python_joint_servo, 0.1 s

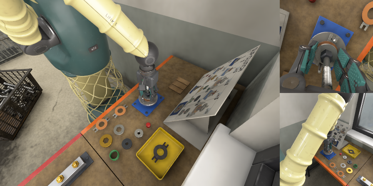R joints 141 3 33 117 -40 -36 -41, 601 23 79, 0 0 -100, -99 -17 0, 50. Torso joints 609. Base. Camera 874 -261 588, -47 40 -79, 71 70 -7
arm.servo_j([2.456, 0.051, 0.576, 2.045, -0.690, -0.633, -0.712])
arm.gripper.move(0.050)
torso.move(0.609)
base.move(0.000, 0.000, 0.000)

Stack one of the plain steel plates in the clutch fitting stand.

arm.servo_j([2.455, 0.047, 0.574, 2.046, -0.691, -0.627, -0.709])
arm.gripper.move(0.044)
